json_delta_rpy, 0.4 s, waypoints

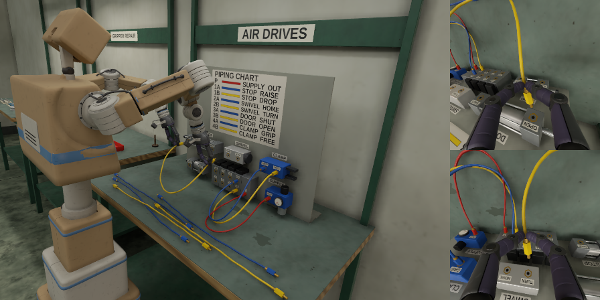R 464 -239 195, 27 -14 -95, 4 99 -13, 1, tips 0 -8 147, 0 9 147. L 510 50 201, 18 -41 -89, 5 91 -41, 0, tips 0 8 147, 0 -8 147. Base. Camera -334 -1077 631, 70 65 -31, 69 -72 6

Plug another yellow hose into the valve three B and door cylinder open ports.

{"right": {"position": {"x": 32.6, "y": -16.5, "z": -107.2}, "rotation": {"roll": 0.1, "pitch": -0.3, "yaw": 0.1}, "thumb": {"thumb_x": 0.0, "thumb_y": 29.2, "thumb_z": -18.5}, "index": {"index_x": 0.0, "index_y": -40.2, "index_z": -28.4}}, "left": {"position": {"x": 1.5, "y": -1.6, "z": 0.0}, "rotation": {"roll": -0.1, "pitch": 0.0, "yaw": 0.0}, "thumb": {"thumb_x": 0.0, "thumb_y": -29.3, "thumb_z": -18.6}, "index": {"index_x": 0.0, "index_y": 40.2, "index_z": -28.4}}, "base": {"forward": 0.0, "left": 0.1, "turn_left": 0.0}}
